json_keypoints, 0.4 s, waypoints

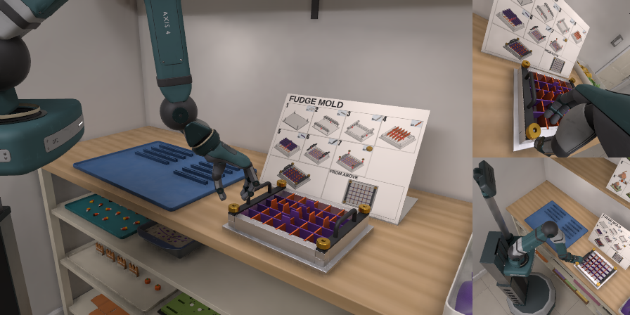R 485 93 947, 1 6 -100, 100 9 2, 33, tips 15 23 125, 24 71 125, 7 71 125. Base. Camera 437 -696 1309, 6 94 -33, 100 -7 0
{"arm": {"points": [483.4, 85.0, 1067.0, 458.0, 90.1, 946.8, 511.1, 95.1, 947.7], "thumb": [15.2, 22.6, 124.7], "index": [23.9, 70.9, 125.2], "middle": [6.7, 71.0, 125.2]}, "base": [0.0, 0.0, 0.000]}

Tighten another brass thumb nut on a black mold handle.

{"arm": {"points": [469.0, 123.3, 1053.3, 462.1, 86.5, 936.1, 509.1, 113.6, 937.4], "thumb": [15.3, 22.7, 124.3], "index": [23.9, 70.7, 125.2], "middle": [6.8, 70.8, 125.2]}}
